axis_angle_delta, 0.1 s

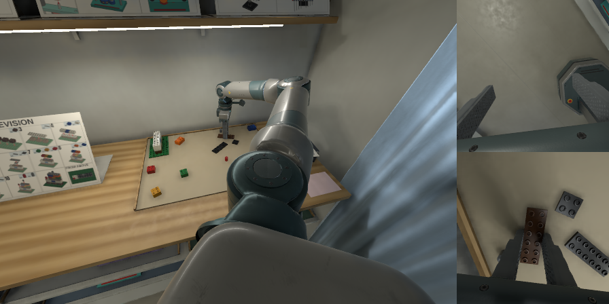R 327 -820 22, 0 0 -100, -17 98 0, 31. L 494 489 425, 0 0 -100, 0 -100 0, 128. Base. Head -72 41. Camera 78 -81 579, 23 -72 -66, -95 -30 0

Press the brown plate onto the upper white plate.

right position: 0.1 0.1 1.0; rotation: 0.07 0.11 0.99 0.5; gripper: 0.0
left position: 0.0 0.0 0.0; rotation: -0.13 0.99 -0.02 0.1
base: 0.0 0.0 0.0
